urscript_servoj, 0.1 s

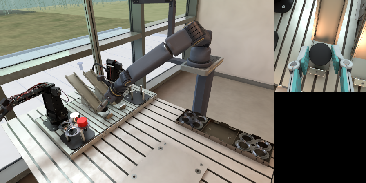R joints -20 70 -51 86 21 23 58, 624 -238 89, 17 -62 -77, -97 -26 0, 39. Camera 1016 365 571, -62 -59 -51, -66 75 -5
servoj([-0.3418, 1.2286, -0.8904, 1.5038, 0.3729, 0.4066, 1.0149])
rq_move(152)

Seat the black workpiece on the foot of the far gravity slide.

servoj([-0.3381, 1.2458, -0.8839, 1.4980, 0.3776, 0.3969, 1.0206])
rq_move(253)
